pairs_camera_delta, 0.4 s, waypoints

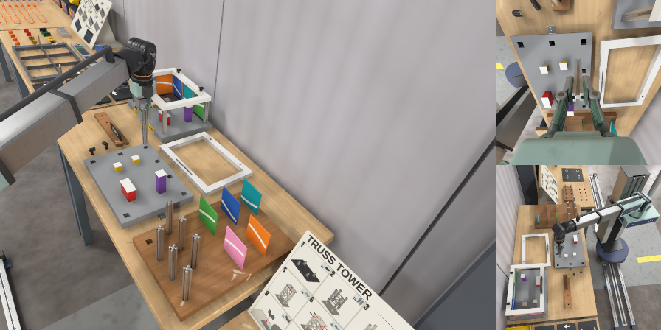R -365 -176 1159, -15 78 61, 78 -29 56, 15. Base. Camera 805, 15 -78 -61

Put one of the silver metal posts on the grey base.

position x=-17 y=+0 z=+57 rotation rx=+0.3 ry=+0.0 rz=+0.0 grip=-8 | base forward=+0 left=+0 turn_left=+0.0
